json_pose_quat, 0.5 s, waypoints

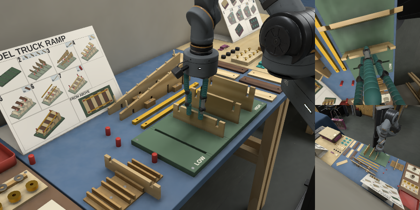R 358 -159 59, -1 -1 -100, -99 17 0, 34. Base. Camera 487 691 572, -1 -87 -50, -100 1 0
{"arm": {"position": [0.358, -0.159, 0.059], "rotation": [0.004, 0.645, -0.764, 0.001], "gripper": 0.034}, "base": [0.000, 0.000, 0.000]}

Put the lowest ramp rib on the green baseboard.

{"arm": {"position": [0.418, -0.083, 0.084], "rotation": [0.004, 0.646, -0.764, -0.001]}}
